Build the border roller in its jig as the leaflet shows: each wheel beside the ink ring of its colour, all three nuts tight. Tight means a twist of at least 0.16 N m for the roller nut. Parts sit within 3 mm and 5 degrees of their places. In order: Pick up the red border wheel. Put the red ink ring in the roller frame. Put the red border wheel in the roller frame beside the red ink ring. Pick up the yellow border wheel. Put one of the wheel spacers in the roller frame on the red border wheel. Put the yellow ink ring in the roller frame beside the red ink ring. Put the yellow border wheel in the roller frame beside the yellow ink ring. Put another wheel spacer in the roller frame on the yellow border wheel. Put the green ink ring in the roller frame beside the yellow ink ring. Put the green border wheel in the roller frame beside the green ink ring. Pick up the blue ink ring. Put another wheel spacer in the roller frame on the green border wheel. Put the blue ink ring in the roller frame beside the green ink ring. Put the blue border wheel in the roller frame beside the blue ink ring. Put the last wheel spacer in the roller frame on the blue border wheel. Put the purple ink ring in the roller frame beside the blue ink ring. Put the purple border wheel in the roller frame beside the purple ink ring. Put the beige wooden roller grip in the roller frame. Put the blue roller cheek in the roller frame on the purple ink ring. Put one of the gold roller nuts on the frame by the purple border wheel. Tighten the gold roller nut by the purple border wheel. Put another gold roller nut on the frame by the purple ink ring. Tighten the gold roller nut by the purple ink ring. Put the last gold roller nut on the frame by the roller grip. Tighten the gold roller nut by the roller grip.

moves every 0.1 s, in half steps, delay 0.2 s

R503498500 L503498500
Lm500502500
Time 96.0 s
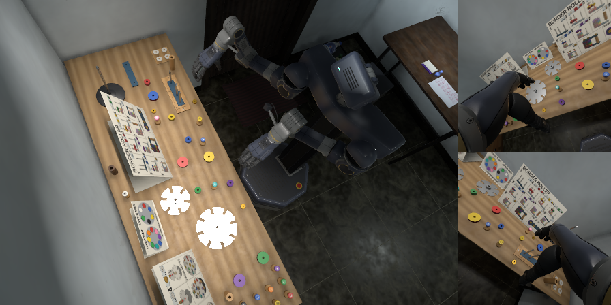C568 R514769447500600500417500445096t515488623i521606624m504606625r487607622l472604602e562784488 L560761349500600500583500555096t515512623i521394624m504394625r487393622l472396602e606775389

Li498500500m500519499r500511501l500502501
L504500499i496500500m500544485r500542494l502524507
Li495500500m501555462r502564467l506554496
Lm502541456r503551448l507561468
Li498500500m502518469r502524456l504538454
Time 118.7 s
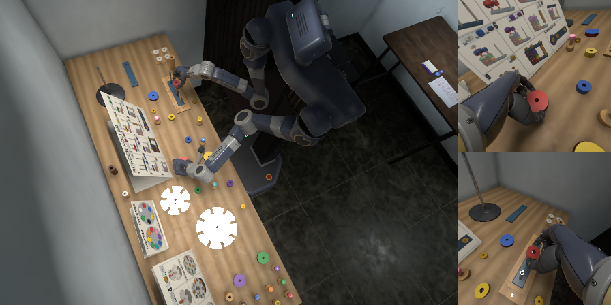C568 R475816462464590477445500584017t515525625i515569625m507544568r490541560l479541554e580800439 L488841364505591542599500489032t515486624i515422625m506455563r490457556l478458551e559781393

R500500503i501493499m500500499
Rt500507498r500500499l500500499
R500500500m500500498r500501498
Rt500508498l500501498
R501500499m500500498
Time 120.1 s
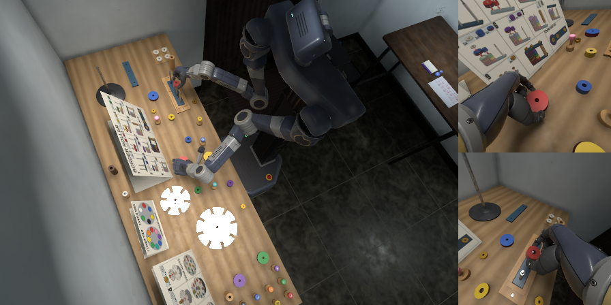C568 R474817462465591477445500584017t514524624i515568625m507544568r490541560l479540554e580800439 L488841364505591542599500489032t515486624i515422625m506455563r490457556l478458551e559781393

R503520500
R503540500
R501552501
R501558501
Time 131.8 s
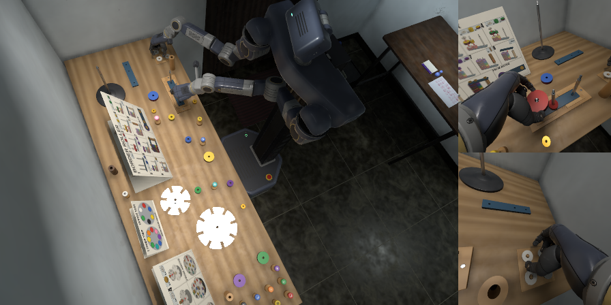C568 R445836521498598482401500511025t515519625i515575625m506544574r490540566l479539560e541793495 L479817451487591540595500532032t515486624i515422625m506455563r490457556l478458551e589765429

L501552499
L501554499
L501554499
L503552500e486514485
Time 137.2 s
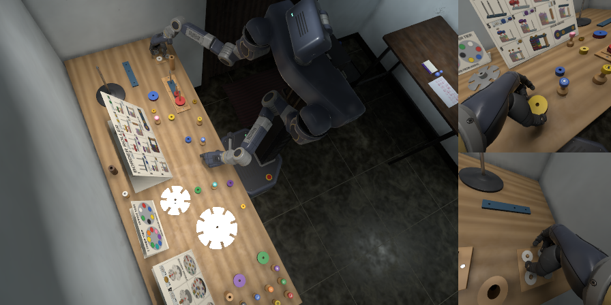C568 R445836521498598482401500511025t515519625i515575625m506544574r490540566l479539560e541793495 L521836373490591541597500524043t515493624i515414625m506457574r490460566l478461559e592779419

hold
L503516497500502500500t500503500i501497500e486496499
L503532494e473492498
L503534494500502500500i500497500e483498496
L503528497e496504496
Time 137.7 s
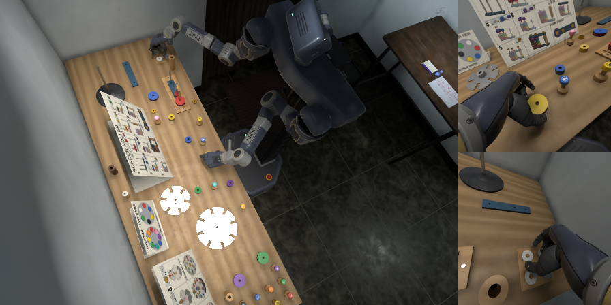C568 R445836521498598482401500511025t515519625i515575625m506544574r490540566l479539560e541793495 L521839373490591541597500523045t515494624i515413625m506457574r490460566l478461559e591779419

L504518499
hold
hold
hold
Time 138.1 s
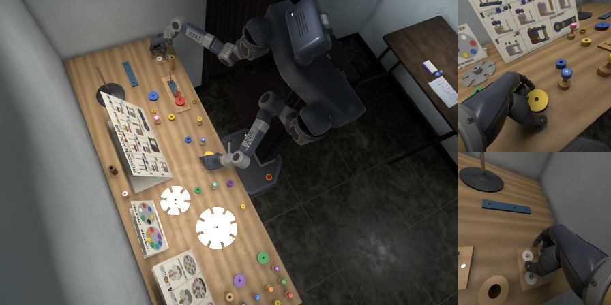C568 R445836521498598482401500511025t515519625i515575625m506544574r490540566l479539560e541793495 L521844373491591541597500523047t515496624i515411625m506457574r490460566l478461559e589779418

hold
Lt500490500i500509500
L501498499t500487500i500512500
Lt500487500i500512500
Lt500498500i500502500
Lt500495500i501505500m500500498r500500498l501500499
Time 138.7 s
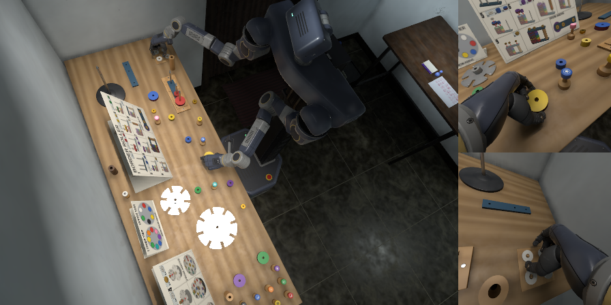C568 R445836521498598482401500511025t515519625i515575625m506544574r490540566l479539560e541793495 L521844373491591541597500523033t515486624i515420625m506457574r490460566l478461559e589779418

Lt500493499i501508499m500500497r500500497l501499497
Lm500500497
Lt501491499i501509499m500500497r500500497l501500497
Lm500500497r500500497l500500498
Lm500500497l500500498
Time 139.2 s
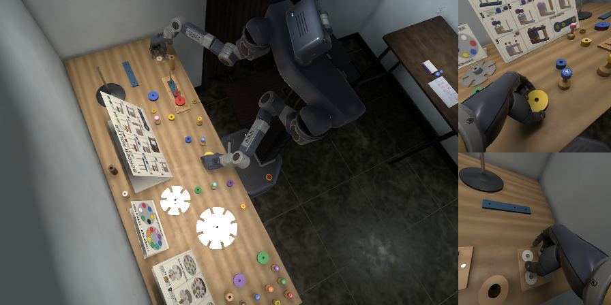C568 R445836521498598482401500511025t515519625i515575625m506544574r490540566l479539560e541793495 L521844373491591541597500523032t515486624i515421625m506457571r490460563l479460556e589779418

Lm500500497r500500497l500500498
hold
Lm500500497r500499497l500499498
hold
Lm500500497r500499498l500499498
hold
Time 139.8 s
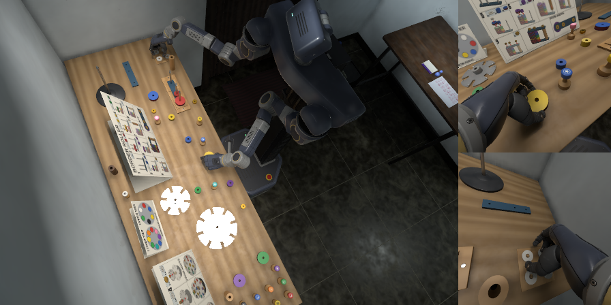C568 R445836521498598482401500511025t515519625i515575625m506544574r490540566l479539560e541793495 L521844373491591541597500523032t515486624i515421625m506456565r490459558l478459552e589779418

hold
R503488500 L504488499m500499499r499499499l500499499
R503482500 L504478499
R503494500 L503482500
R504508499
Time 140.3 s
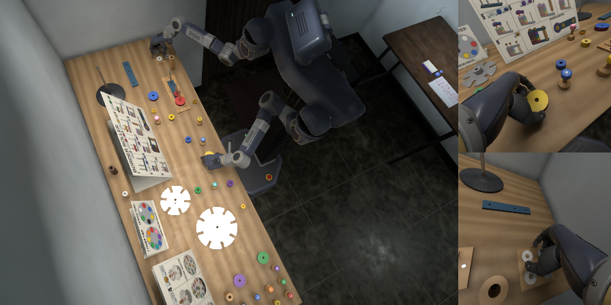C568 R445834521498598482401500511025t515519625i515575625m506544574r490540566l479539560e541793495 L521842372491591541597500523033t515486624i515421625m506456563r490458556l478458551e589778419

R503508497 L501498499
R501502499
hold
hold
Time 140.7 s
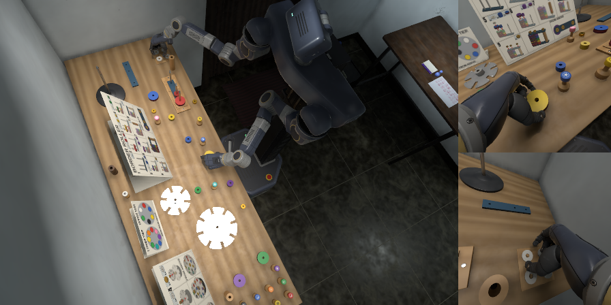C568 R445836521498598482401500511025t515519625i515575625m506544574r490540566l479539560e541793495 L521841372491591541597500523033t515486624i515421625m506455563r490458556l478458551e589778419

hold
R504514499501500501500
R504532496501500504500
R503534497
R500526500
R500514500
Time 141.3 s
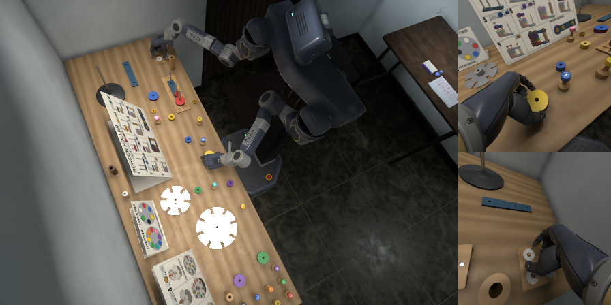C568 R445841521496598482401498511025t515519625i515575625m506544574r490540566l479539560e542794493 L521841372491591541597500523033t515486624i515421625m506455563r490458556l478458551e589778419

hold
hold
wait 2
R504500499
R506500497
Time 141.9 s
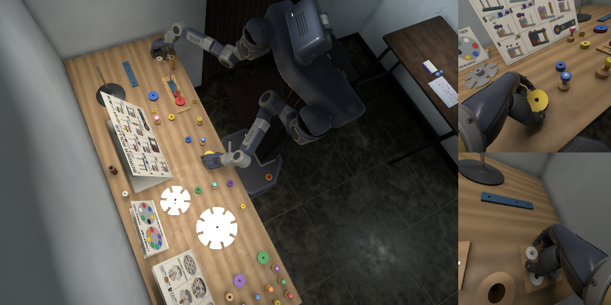C568 R445843521496598483401498511025t515519625i515575625m506544574r490540566l479539560e542794493 L521841372491591541597500523033t515486624i515421625m506455563r490458556l478458551e589778419

hold
R503500497
hold
hold
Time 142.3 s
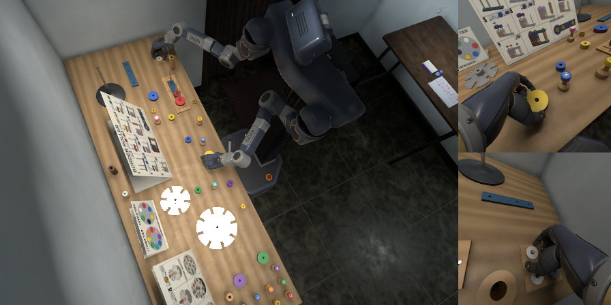C568 R445844521496598483401498511025t514519624i515575625m506544574r490540566l479539560e542794493 L521841372491591541597500523033t515486624i515421625m506455563r490458556l478458551e589778419

Rt501499500
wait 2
Rt501509500i500492500
Rt501503500i500497500
Rt501507499i500494499m500500497r500500497l500500498
Rt500507499i500493499l501500497
Rm500500497r500500497
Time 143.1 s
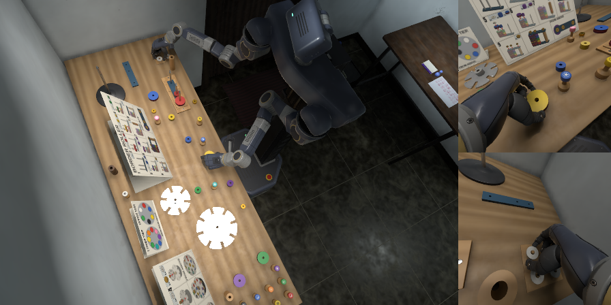C568 R445844521496598483401498511019t515523624i515570626m506544574r490540566l479539560e542794493 L521841372491591541597500523033t515486624i515421625m506455563r490458556l478458551e589778419

Rt500504499i500497499m500500497r500500497l501500497
Rt500506499i500495499m500500497r500500497 Lt502490499i500508499r500499499
Ri501494499m500500497r500500497l500500498
Rm500500497r500501498l500501498
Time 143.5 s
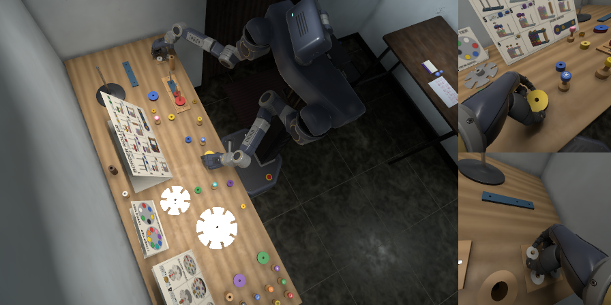C568 R445844521496598483401498511015t515526624i515567625m506544570r490540562l479539556e542794493 L521841372491591541597500523033t515486624i515421625m506455563r490458556l478458551e589778419

Rt500506499r500501498
hold
Lt500491499i501509499
Rm500501499r499501499l500501499
hold
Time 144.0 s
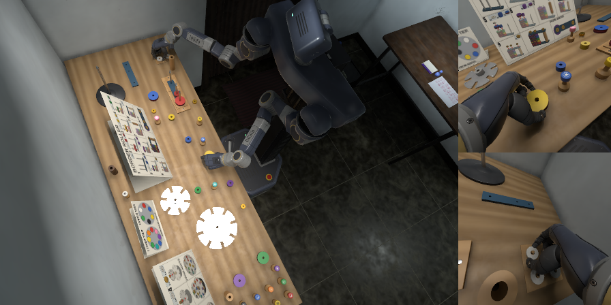C568 R445844521496598483401498511015t515526624i515567625m506544566r490541559l479540553e542794493 L521841372491591541597500523032t517486624i515421625m506455563r490457556l478458551e589778419

R501498499
hold
R501496499 Lt499491499
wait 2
R503496500
hold
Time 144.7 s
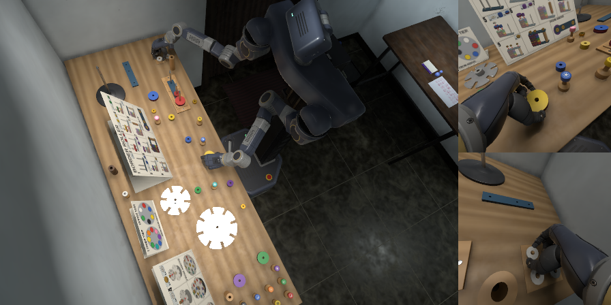C568 R445844521496598483401498511015t515526624i515567625m506545565r490542558l478541553e542794493 L521841372491591541597500523032t516486624i515421625m506455563r490457556l478458551e589778419

R501496499
R501496499
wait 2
R504476499
R503450497500496500500
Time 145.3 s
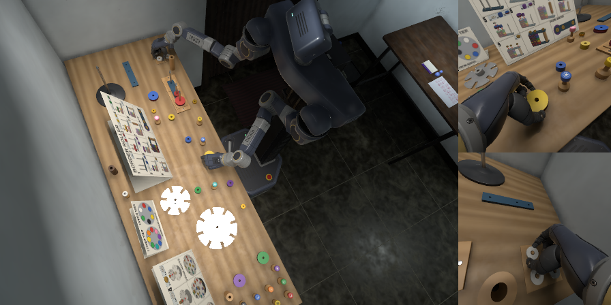C568 R445843521496598483401498511015t515526624i515567625m506545565r490542558l478541553e542794493 L521841372491591541597500523032t516486624i515421625m506455563r490457556l478458551e589778419

R504428496500486500500
R507412490500476500500
R514410476500470500500e495480530
R523418463500466500500e499484525
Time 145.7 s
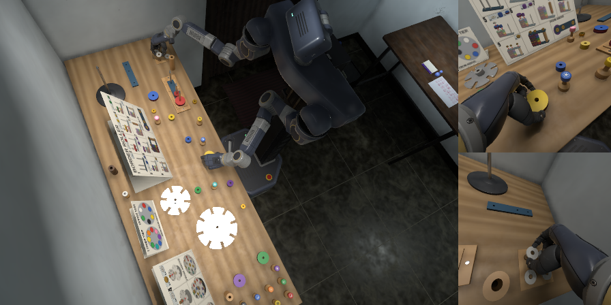C568 R446831520497598483400498504015t515526624i515567625m506545565r490542558l478541553e541793495 L521841372491591541597500523032t516486624i515421625m506455563r490457556l478458551e589778419

R532432449500464500500e502492514
R537446434499464499500
R541460421499464499500
R542468413499464499500
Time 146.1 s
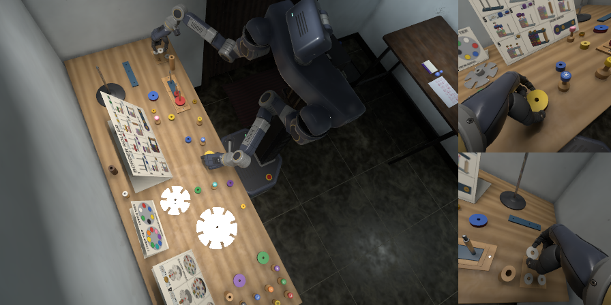C568 R452813509502599483403498475015t515526624i515567625m506545565r490542558l478541553e542791499 L521841372491591541597500523032t516486624i515421625m506455563r490457556l478458551e589778419

R543472411499466499500 Lt498491499
R543476411500464497500
R540480408499464499500e505506490
R539484407499464499500
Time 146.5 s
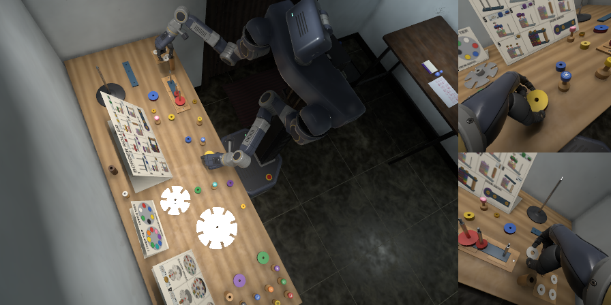C568 R460808492507599485412499453015t515526624i515567625m506545565r490542558l478541553e543793496 L521841372491591541597500523032t515486624i515421625m506455563r490457556l478458551e589778419

R543488408499466499500 Lt501491499
R545490407499466499500
R545494410500464500500
R542498415500464500500
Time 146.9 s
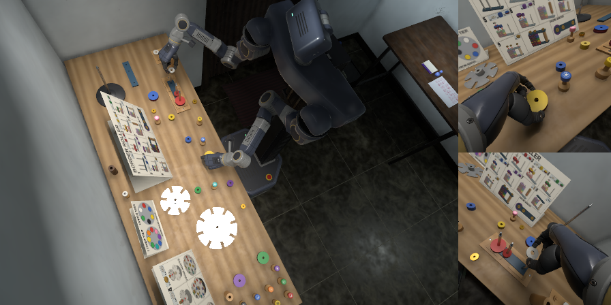C568 R470805469512599488430500429015t515526624i515567625m506545565r490542558l478541553e544796491 L521841372491591541597500523032t514486624i515421625m506455563r490457556l478458551e589778419

R536510426499466499500e499506490
R529520440499470499500
R520528463500480500500t501506499
R511532485500488500500
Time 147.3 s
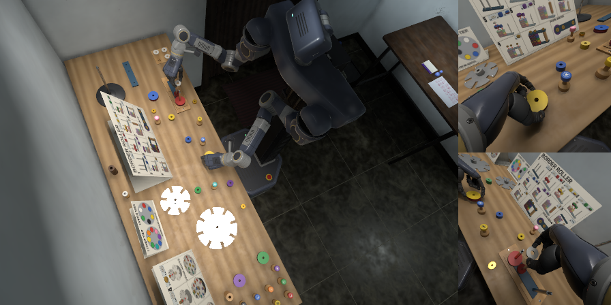C568 R478807453515598491450500413015t515526624i515567625m506545565r490542558l478541553e545798488 L521841372491591541597500523032t514486624i515421625m506455563r490457556l478458551e589778419

R504520496
hold
R503500500
Lt502491499
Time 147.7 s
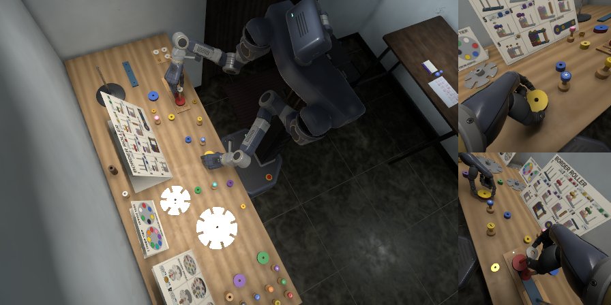C568 R479811451516598492455500411015t515526624i515567625m506545565r490542558l478541553e546799486 L521841372491591541597500523032t514486624i515421625m506455563r490457556l478458551e589778419

hold
hold
R503500500
R501504501
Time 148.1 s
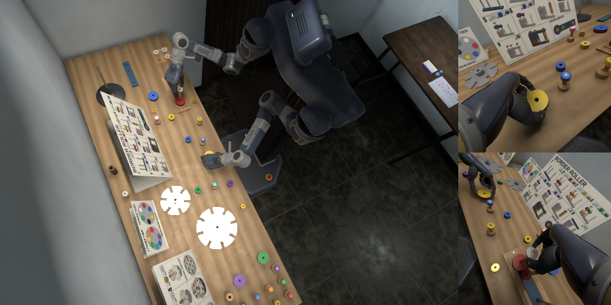C568 R479812451516598492455500411015t515526624i515567625m506545565r490542558l478541553e546799486 L521841372491591541597500523032t516486624i515421625m506455563r490457556l478458551e589778419

R501508501
R503510500
R503510500
R503510500
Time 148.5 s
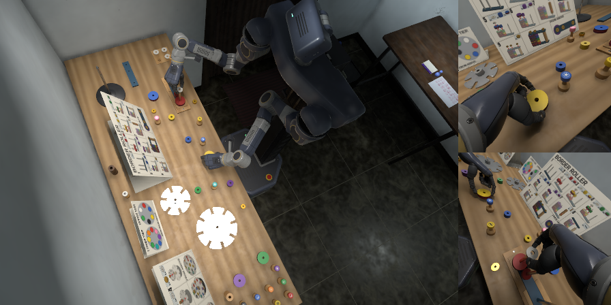C568 R479813451516598492455500411015t515526624i515567625m506545565r490542558l478541553e547799485 L521841372491591541597500523032t516486624i515421625m506455563r490457556l478458551e589778419

R503508500
R501508499
R501508499
R504508499
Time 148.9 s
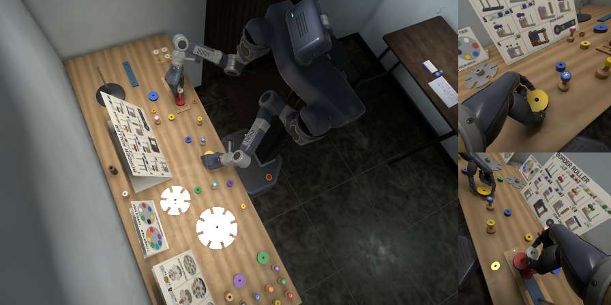C568 R479816452516598492455500411015t515526624i515567625m506545565r490542558l478541553e548800484 L521841372491591541597500523032t516486624i515421625m506455563r490457556l478458551e589778419

R504508499
R503504497
Lt499491499
R506500500
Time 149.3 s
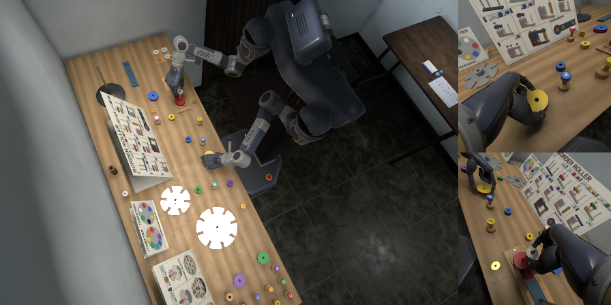C568 R479818451516598492455500411015t515526624i515567625m506545565r490542558l478541553e549800483 L521841372491591541597500523032t516486624i515421625m506455563r490457556l478458551e589778419

hold
R503498500
R500500500
R499500499
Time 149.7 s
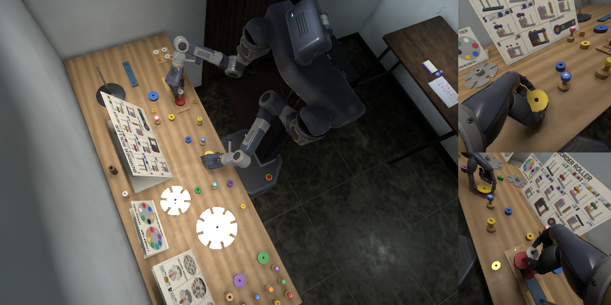C568 R480818452516598492455500411015t515526624i515567625m506545565r490542558l478541553e549800483 L521841372491591541597500523032t515486624i515421625m506455563r490457556l478458551e589778419

R499500499
R500502497
hold
R504500496
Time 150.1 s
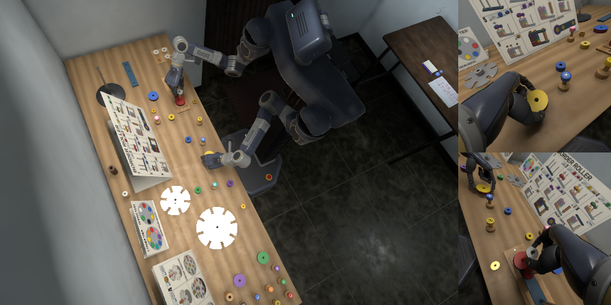C568 R479818451516598492455500411015t515526624i515567625m506545565r490542558l478541553e549800483 L521841372491591541597500523032t515486624i515421625m506455563r490457556l478458551e589778419

R506500497
R506500500
R506500503t500503499i500496499
R503500503m500499501r500500501l500499501
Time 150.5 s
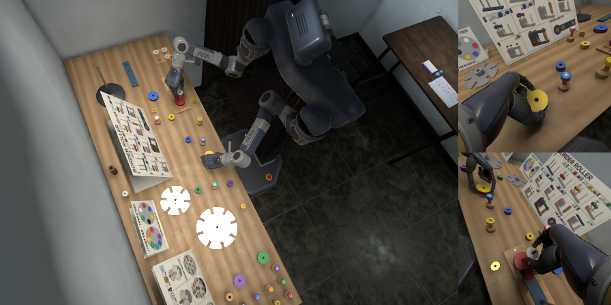C568 R479819451516598492455500411015t515526624i515567625m506545565r490542558l478541553e549801483 L521841372491591541597500523032t515486624i515421625m506455563r490457556l478458551e589778419

R501500501m500499502
R500500500r500500502l501499502
R500500500
R501500499
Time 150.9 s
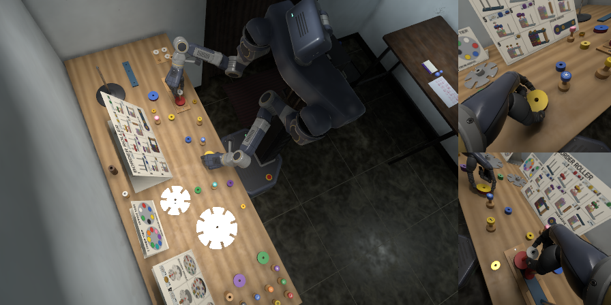C568 R479819451516598492455500411015t515526624i515568625m506544567r490542559l478540554e549801483 L521841372491591541597500523032t515486624i515421625m506455563r490457556l478458551e589778419

hold
hold
R504522499
R504546499 Lt501491499
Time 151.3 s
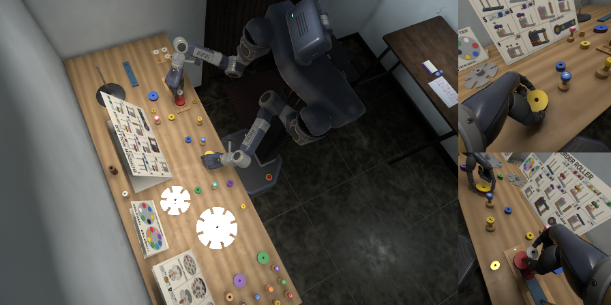C568 R479819451516598492455500411015t515526624i515568625m506544567r490542560l479540555e549801483 L521841372491591541597500523032t515486624i515421625m506455563r490457556l478458551e589778419

R503556500
R504558502
R504554502
R503542500
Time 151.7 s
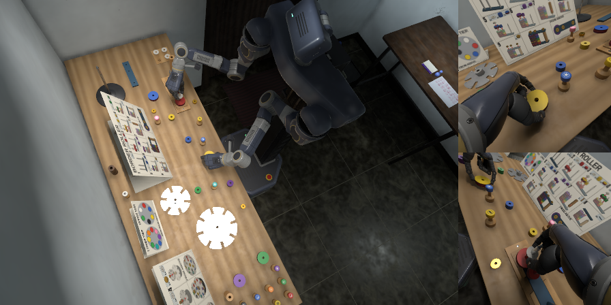C568 R479831451516598492455500411015t515526624i515568625m506544567r490542560l479540555e553803478 L521841372491591541597500523032t515486624i515421625m506455563r490457556l478458551e589778419

R503522500e504500502
R503506500
Rt500504500i501494499r500500499
Rt500505500l500501499
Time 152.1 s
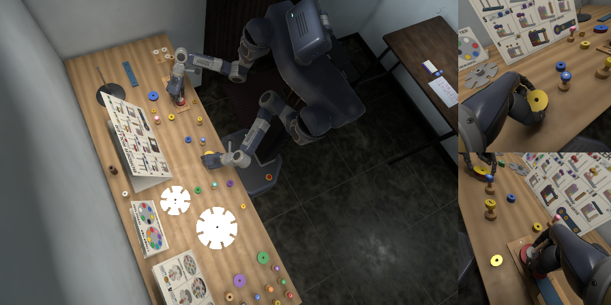C568 R479837452516598492455500411015t515526624i515568625m506544567r490542560l479540555e554803477 L521841372491591541597500523032t515486624i515421625m506455563r490457556l478458551e589778419

R501498499m500500499r500500498
Ri501493499l500501499
Rt500506499l500500499
Rm500501499
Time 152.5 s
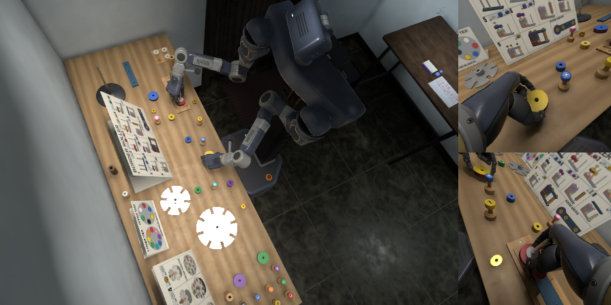C568 R479837452516598492455500411014t515526625i515567625m506544566r490542559l479541554e554803477 L521841372491591541597500523032t515486624i515421625m506455563r490457556l478458551e589778419

hold
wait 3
Ri500494498 L502496496
Rt500503499i500497499 L505484479500502500500
Rt500499500i500501500 L507468458500506500500
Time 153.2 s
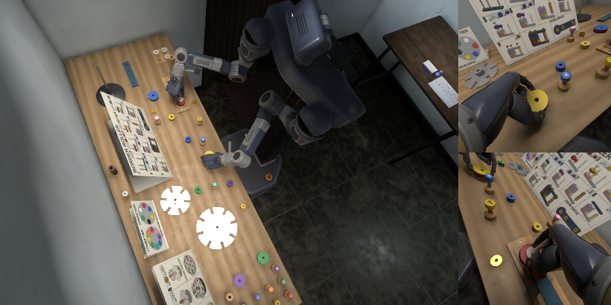C568 R479837452516598492455500411015t515526625i516567626m506545565r490542558l478541553e554803477 L521841372491591541597500523032t515486624i515421625m506455563r490457556l478458551e589778419

Rt500498500i501502500 L497456438501508501500
Rt500497500i500503500 L483450423501510501500
Rt500496500i500504500 L476448418500510500500
R501496499t500494500i500505500m500499503r500500502l500500502 L472450420500510500500e437526414
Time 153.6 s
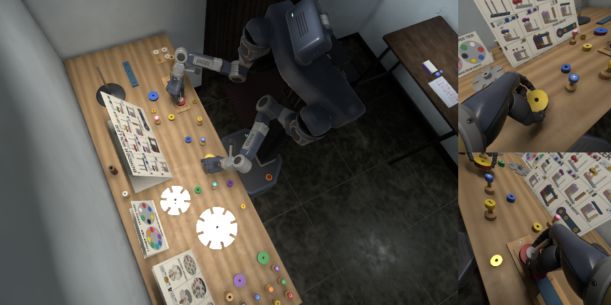C568 R479837452516598492455500411017t515525625i516569625m506545565r490542558l478541553e554803477 L520833362492591541598500518032t515486624i515421625m506455563r490457556l478458551e582786408

R503482500t500496500i500504500m500499505r500498503 L472448420501510501500e427508415
R503466500m500500506r500498504 L474446418501508501500e421494415
R503456497m500500505r500498503l500500502 L475444417500508500500e421482418
R503454497m500500504r500500502 L477444416499508501500e426470416
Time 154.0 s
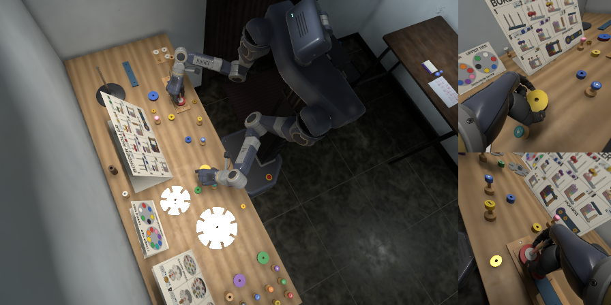C568 R479834452516598492455500411025t515520625i516574625m506544569r490540561l478541555e553802478 L514822344496591542599499510032t515486624i515421625m506455563r490457556l478458551e567789389

R503452500r500500502 L478446414500506503500
R503450500r500500502l500500502 L481450420500506503500
R501440501r500500502 L487460436499504501500
R501430501 L495472456500502500500
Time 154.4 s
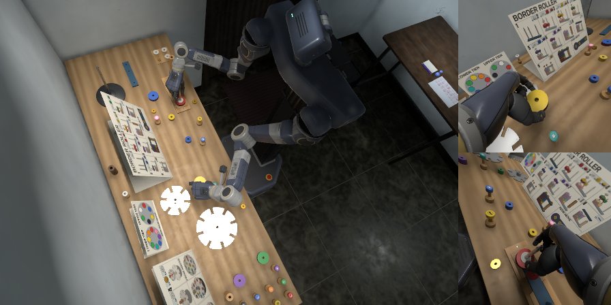C568 R479824451515598492455500411025t515519625i516575625m506544574r490539564l478541556e551801481 L508810325498591542600500504032t515486624i515421625m506455563r490457556l478458551e552782370

R501438501499506499500r500501501l501499502 L501484477500502500500
R499454499499514499500
R496466496497524497500l501499501
R495472494499532496500
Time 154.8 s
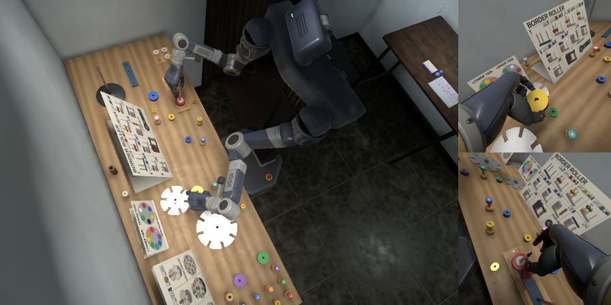C568 R479811451516598491452500412025t515519625i516575625m506544574r490540566l478540559e546799486 L507805317500591542600500502032t515486624i515421625m506455563r490457556l478458551e549778364

R493480490499536496500
R493486487497536497500
R495492486494536497500e513508485
R494494484494536497500
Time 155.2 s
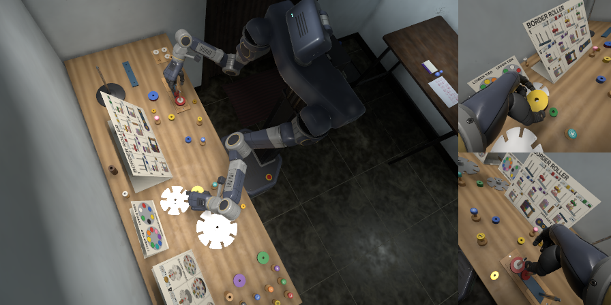C568 R477805449516598486432501427025t515519625i516575625m506544574r490540566l479539559e547800483 L507805317500591542600500502032t515486624i515421625m506455563r490457556l478458551e549779364

R494498484497536497500
R495502483496536498500
R497504481496536498500
R497504481496536498500
